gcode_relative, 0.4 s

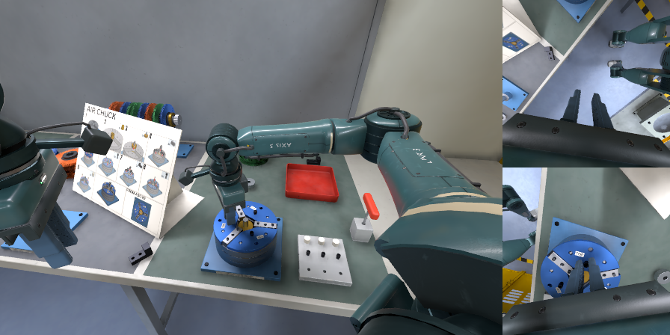R 450 -251 94, 0 0 -100, 97 -26 0, 11. L 399 31 259, 0 0 -100, -96 27 0, 22. Base. Head -37 34. Camera 100 -53 517, 66 -50 -57, -60 -80 0

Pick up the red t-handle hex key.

T1 G91 G1 X-0.1 Y0.0 Z3.9 A0.0 B0.0 C0.0 S19.5
